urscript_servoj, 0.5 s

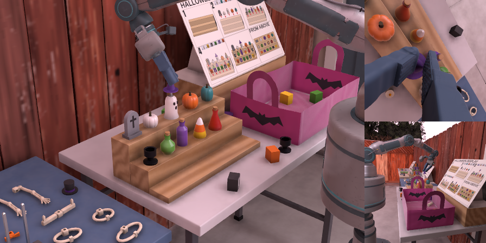R joints -17 61 49 3 102 -21, 611 188 252, -53 -11 -84, -54 80 24, 11. Torso joints 208. Base. Camera -345 1408 861, 54 -72 -43, -80 -60 -1
servoj([-0.2917, 1.0625, 0.8623, 0.0523, 1.7793, -0.3705])
rq_move(224)
set_torso([0.208])
set_base([0.000, 0.000, 0.0000])

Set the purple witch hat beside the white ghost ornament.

servoj([-0.2920, 1.0740, 0.8680, 0.0531, 1.7634, -0.3712])
rq_move(235)
